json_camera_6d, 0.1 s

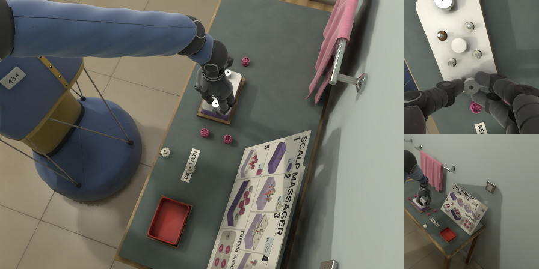R 42 -97 1138, 6 37 93, 77 57 -28, 11, tips 0 -22 176, 15 13 178, -15 11 178. Camera 1114, -5 -37 -93
{"arm": {"position": [0.042, -0.097, 1.138], "rotation": [0.632, -0.734, 0.248, 0.772, 0.572, -0.276], "gripper": 0.011, "thumb": [0.000, -0.022, 0.176], "index": [0.015, 0.013, 0.178], "middle": [-0.015, 0.011, 0.178]}}

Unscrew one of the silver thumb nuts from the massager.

{"arm": {"position": [0.041, -0.097, 1.136], "rotation": [0.632, -0.734, 0.248, 0.772, 0.572, -0.276], "gripper": 0.000, "thumb": [0.000, -0.017, 0.175], "index": [0.015, 0.008, 0.176], "middle": [-0.015, 0.009, 0.177]}}
